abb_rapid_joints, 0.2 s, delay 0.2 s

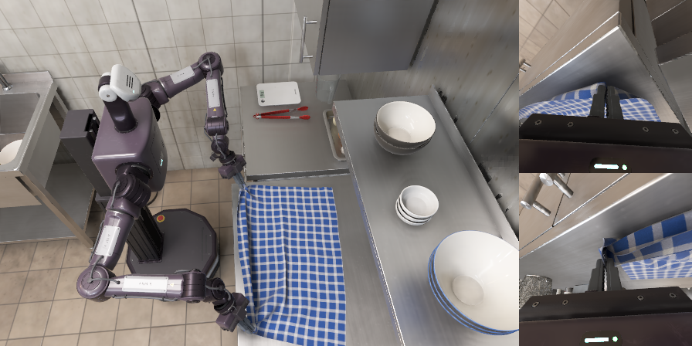R joints 114 110 -114 106 -54 -29 105, 433 -628 910, 50 -41 -76, 52 85 -11, 4. L joints 103 26 -106 120 -51 -17 138, 437 -53 909, 35 -40 -85, 68 73 -7, 3. Torso joints 669. Camera 463 -913 2172, 3 59 -81, 100 -8 -2
T_ROB_R: MoveAbsJ [114.1,109.7,-113.8,105.5,-54.5,-29.4,104.6], vmax, fine, tool0;
T_ROB_R: g_MoveTo 3.5;
T_ROB_L: MoveAbsJ [102.8,26.1,-106.2,119.5,-51.4,-17.3,138.0], vmax, fine, tool0;
T_ROB_L: g_MoveTo 3.1;
Set_torso [669.3];

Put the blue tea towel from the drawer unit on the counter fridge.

T_ROB_R: MoveAbsJ [111.0,112.9,-111.1,105.3,-66.5,-25.9,105.2], vmax, fine, tool0;
T_ROB_R: g_MoveTo 0.0;
T_ROB_L: MoveAbsJ [103.7,13.7,-107.2,119.0,-62.4,-9.6,140.1], vmax, fine, tool0;
T_ROB_L: g_MoveTo 5.5;
Set_torso [668.2];
